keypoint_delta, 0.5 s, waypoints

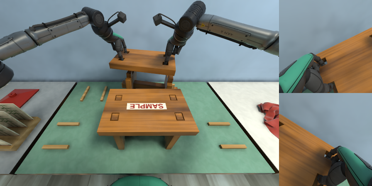R 138 237 485, -14 99 2, 20 0 98, 33, tips 17 16 124, 16 83 126, 6 45 63, -10 43 56, -22 42 51. L -86 241 537, 25 97 -5, -19 0 -98, 34, tips 14 -14 124, 15 -81 125, 7 -45 63, -10 -43 56, -22 -42 51. Base. Head 0 39. Camera 1331, 0 70 71, 100 0 0

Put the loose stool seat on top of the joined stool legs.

R508497496503501516496501486t503536489i503463491m500500500r500500500l501499501 L508497496502500515496500485t507464490i504537490m500500500r500500500l501501500 B500499500
